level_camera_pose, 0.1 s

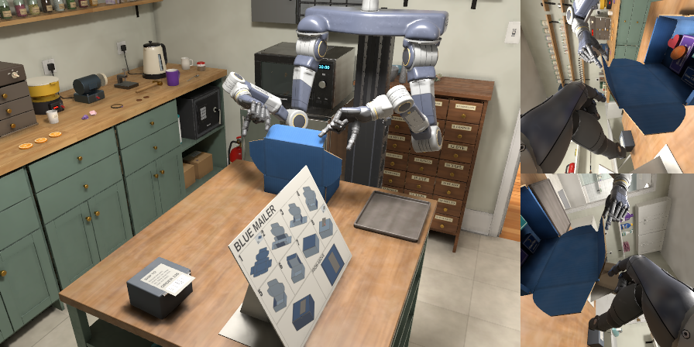R -25 564 1465, -9 70 -71, 81 -36 -46, 57, tips 15 -3 125, 15 96 125, 6 43 74, -10 40 66, -21 39 59. L 231 552 1334, -56 64 -53, 79 20 -58, 61, tips 15 5 124, 15 -99 126, 7 -43 75, -10 -41 66, -21 -39 60. Base. Camera 1685, -1 45 89, 100 2 0
R494641616491570429581464454057t500500500i500500500m500500500r500500500l500500500 L558638583444564447579520442061t500500500i500500500m500500500r500500500l500500500 B500500500

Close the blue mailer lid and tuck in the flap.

R494641612495564423588466466057 L555640580437562453575532442061t500499500
